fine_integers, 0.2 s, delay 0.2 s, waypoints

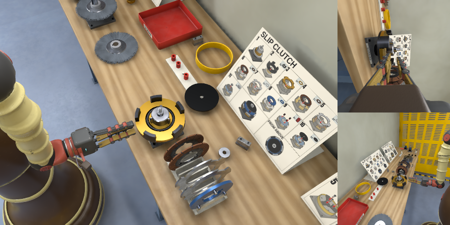R 519 -42 113, 94 33 -10, 10 3 99, 19. Base. Camera 609 -535 962, 5 53 -84, 99 -10 0
51934,-4207,11291,10990,15356,13975,1886,0,0,0

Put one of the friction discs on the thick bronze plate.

51840,-3934,13310,11426,15203,13546,1661,42,-40,-7
